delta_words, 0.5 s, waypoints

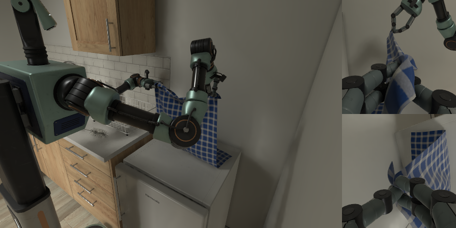R 199 245 797, 36 82 43, -62 56 -55, 0, tips 0 -5 145, 12 4 148, -12 4 147. L -62 291 1035, 70 -2 -71, -71 0 -70, 0, tips 0 1 145, 12 -5 148, -12 -5 147. Camera 683, 1 41 91, 100 -2 0

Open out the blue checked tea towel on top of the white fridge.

R left 29 down 54 near 42 tipnear 7 ccw 4 tipleft 18t500522487i500479488m500481490 L left 31 down 51 near 35 cw 11 tipleft 1 open 1t500479487i500520489m500520489
